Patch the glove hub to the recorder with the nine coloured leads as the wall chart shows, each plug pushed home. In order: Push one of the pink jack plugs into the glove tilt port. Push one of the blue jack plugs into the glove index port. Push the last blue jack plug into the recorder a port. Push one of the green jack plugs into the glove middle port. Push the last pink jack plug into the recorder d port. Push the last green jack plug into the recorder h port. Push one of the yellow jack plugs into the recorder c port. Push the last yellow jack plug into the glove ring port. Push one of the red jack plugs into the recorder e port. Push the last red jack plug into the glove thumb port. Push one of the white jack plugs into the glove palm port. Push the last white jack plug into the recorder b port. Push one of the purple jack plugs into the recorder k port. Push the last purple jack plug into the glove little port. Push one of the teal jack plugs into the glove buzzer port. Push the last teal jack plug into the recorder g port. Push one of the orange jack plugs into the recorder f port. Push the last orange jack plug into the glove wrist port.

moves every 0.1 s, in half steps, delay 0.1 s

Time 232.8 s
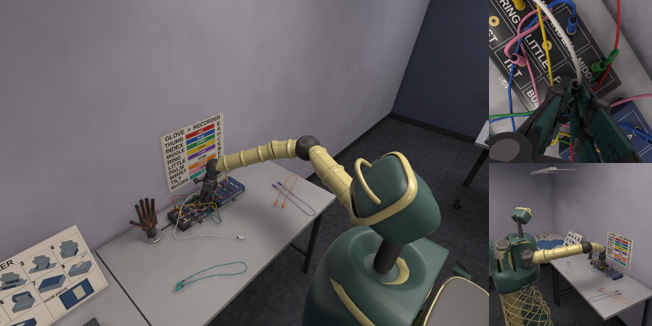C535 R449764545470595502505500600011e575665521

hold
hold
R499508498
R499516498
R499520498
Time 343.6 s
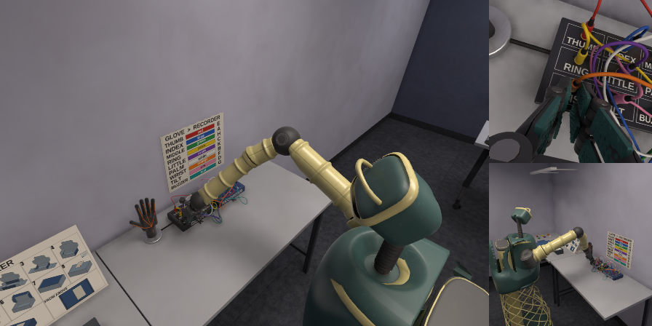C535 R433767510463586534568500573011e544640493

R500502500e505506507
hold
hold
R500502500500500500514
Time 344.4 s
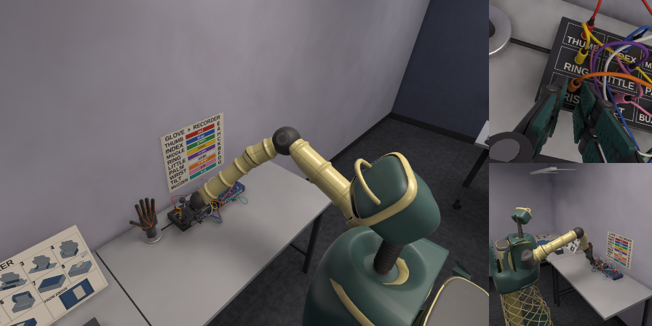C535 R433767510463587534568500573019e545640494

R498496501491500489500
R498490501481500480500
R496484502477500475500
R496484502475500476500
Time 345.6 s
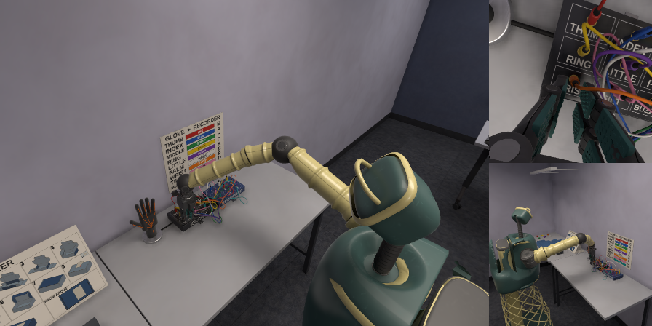C535 R432763511491599508568500573007e546654500

hold
hold
hold
R500498500
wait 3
R500508500e500512504
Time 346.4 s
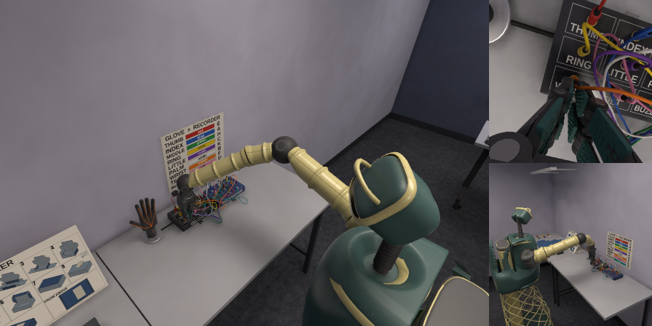C535 R432763511491599508568500573006e546655500

R499516498
R502522499
R500522500
R500520500
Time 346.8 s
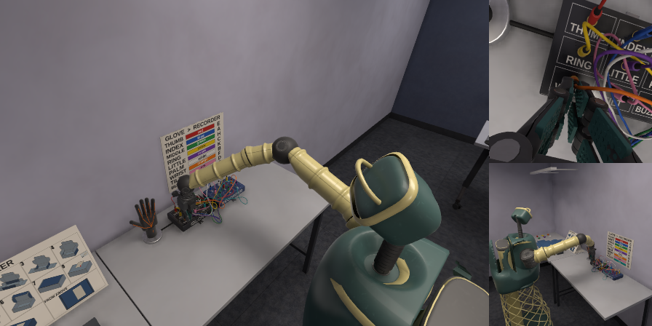C535 R432763511490599509568500573006e546656501

hold
R500510500
R500500500
R500498500
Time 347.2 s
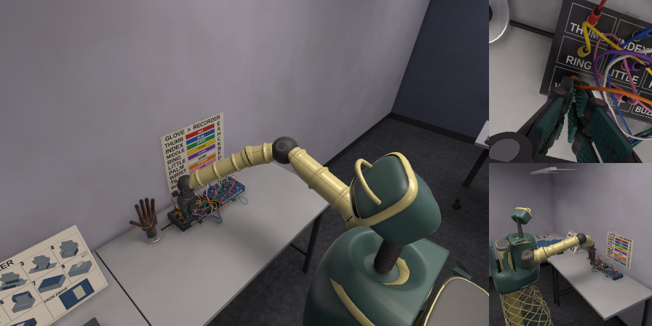C535 R432763511491599508568500573006e546655501

hold
hold
R499498498500500500516
hold
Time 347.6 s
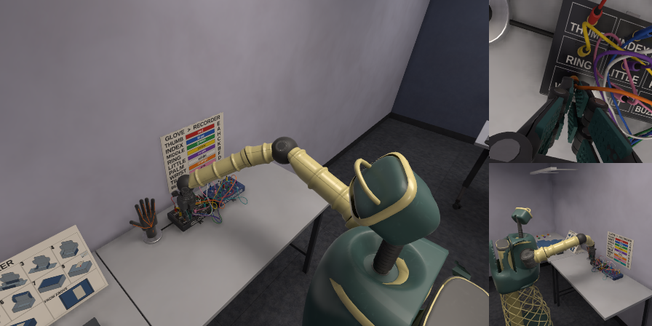C535 R432763511491599508568500573010e546655500

hold
hold
R500494500
R500484500
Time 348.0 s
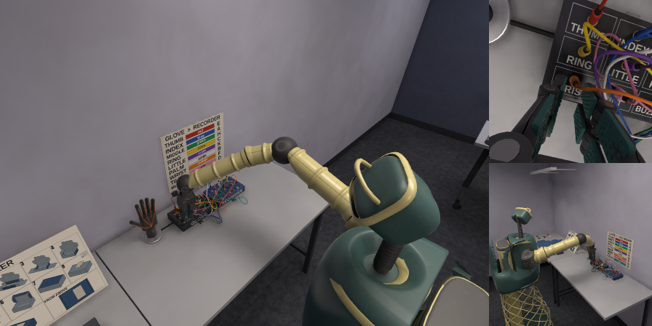C535 R432762511491599508568500573022e546655500

R500464500
R500440500e511470500
R500424500e515462500
R500418500e516458498
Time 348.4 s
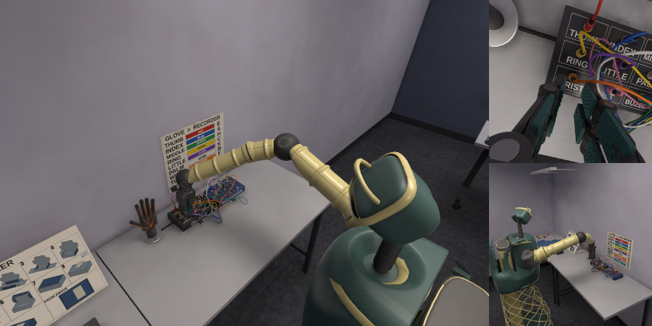C535 R432751511491599508568500573022e548649500

R505414496e518454497
R514414488e523450497
R526416474500500500538e534442499
R540422460e543436500
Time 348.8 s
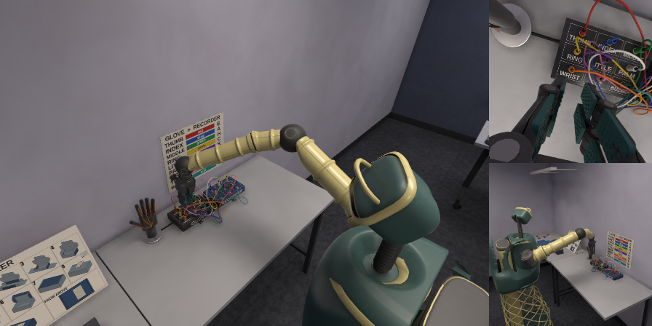C535 R435732508490599508568500573027e554637500

R551434451e549434499
R561452443499500498500e551438498
R564470439e549446499
R559486443e541458500
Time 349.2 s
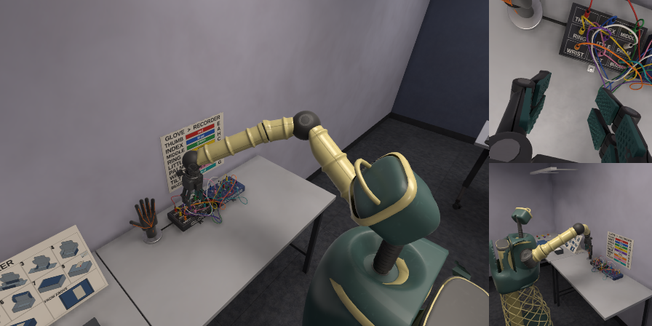C535 R448721496490599509568500573060e565623500

R548496454e530472500
R531500470
R515502483
R506502493
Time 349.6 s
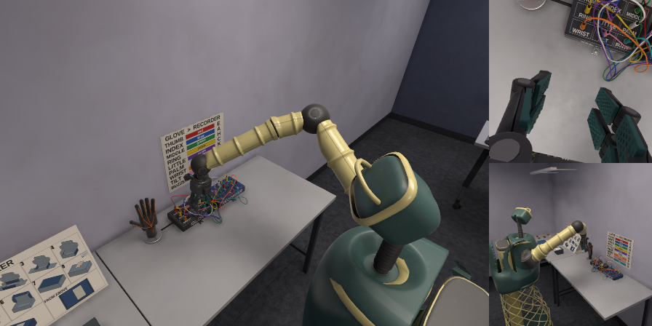C535 R456720488491599509568500573060e570618499

hold
hold
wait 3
R497500499
hold
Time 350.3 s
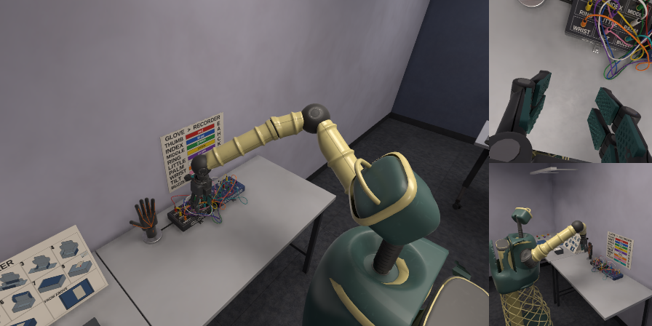C535 R456721489491599508568500573060e570618499

hold
R500500500
hold
hold
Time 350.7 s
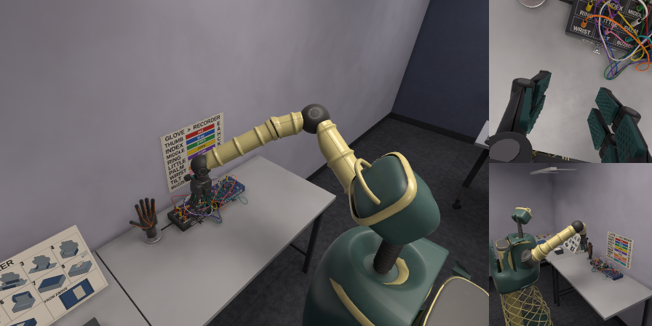C535 R455721489491599508568500573060e570618499

hold
hold
hold
hold
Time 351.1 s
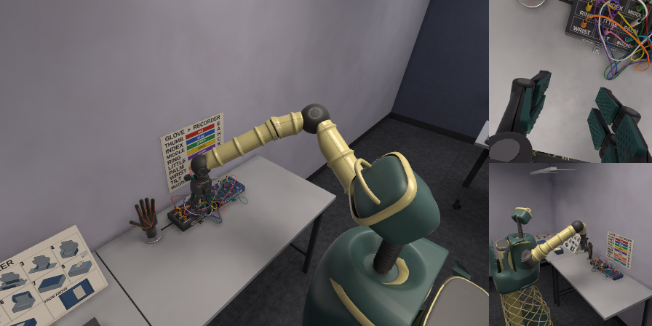C535 R455721489491599508568500573060e570618499

done
